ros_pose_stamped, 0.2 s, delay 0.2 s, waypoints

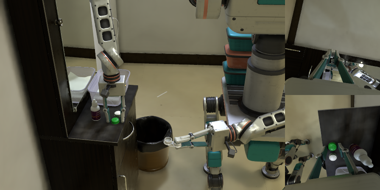R 246 -611 20, 0 0 -100, 9 -100 0, 44. L 387 -349 23, 34 -94 0, 0 0 100, 13. Camera 1382 -346 864, -84 -11 -54, -11 99 -3
right_pose: {position: {x: 0.2459, y: -0.6107, z: 0.0203}, orientation: {x: -0.999, y: -0.043, z: -0.001, w: 0.000}}
right_gripper: {position: 0.0441}
left_pose: {position: {x: 0.3865, y: -0.3493, z: 0.0233}, orientation: {x: 0.695, y: 0.122, z: 0.124, w: 0.697}}
left_gripper: {position: 0.0130}

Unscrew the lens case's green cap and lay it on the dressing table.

right_pose: {position: {x: 0.2518, y: -0.6018, z: 0.0504}, orientation: {x: -0.999, y: -0.044, z: 0.002, w: -0.004}}
left_pose: {position: {x: 0.3861, y: -0.3490, z: 0.0237}, orientation: {x: 0.696, y: 0.125, z: 0.124, w: 0.696}}
left_gripper: {position: 0.0000}
